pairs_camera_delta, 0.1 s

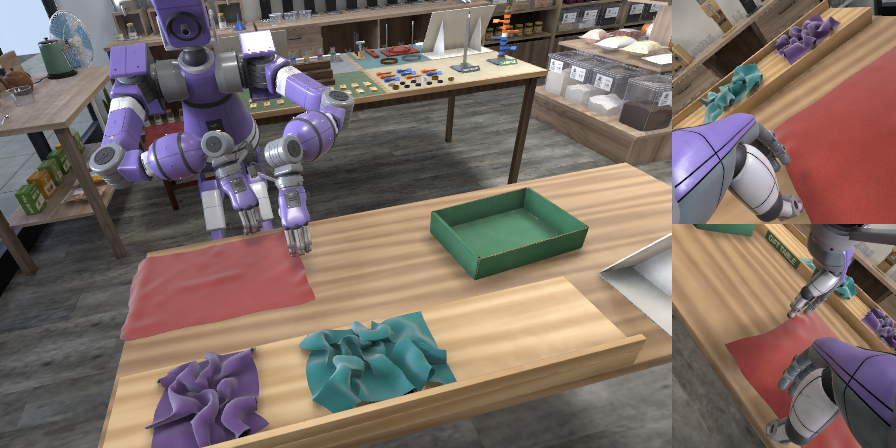R -230 -5 1114, 0 76 65, 56 54 -63, 38, tips 15 20 125, 21 74 125, 4 74 125, -12 74 122. L -102 49 998, 6 78 62, -23 -59 77, 39, tips 15 -20 125, 21 -74 126, 4 -74 125, -12 -75 122. Base. Camera 658, -7 -82 -57

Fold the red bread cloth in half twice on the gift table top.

R: position x=-44 y=+9 z=-8 rotation rx=-0.2 ry=+2.3 rz=+1.9 thumb thumb_x=+0 thumb_y=-1 thumb_z=-1 index index_x=+0 index_y=+1 index_z=+0 middle middle_x=+0 middle_y=+0 middle_z=+0 ring ring_x=+0 ring_y=+0 ring_z=+0 | L: position x=-1 y=-1 z=+2 rotation rx=+0.3 ry=-0.1 rz=+0.1 grip=-1 thumb thumb_x=+0 thumb_y=+0 thumb_z=+0 index index_x=+0 index_y=+0 index_z=+0 middle middle_x=+0 middle_y=+0 middle_z=+0 ring ring_x=+0 ring_y=+0 ring_z=+0 | base forward=+0 left=+0 turn_left=+0.0
